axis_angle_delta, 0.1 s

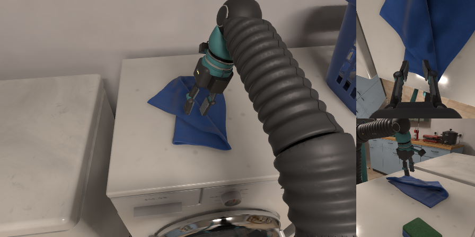R 484 101 69, 1 29 -96, 9 -95 -29, 34. Camera 94 187 462, 67 -7 -74, -11 -99 -1

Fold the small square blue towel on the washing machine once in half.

position: 3.4 4.0 0.1; rotation: -0.67 -0.13 0.73 6.2
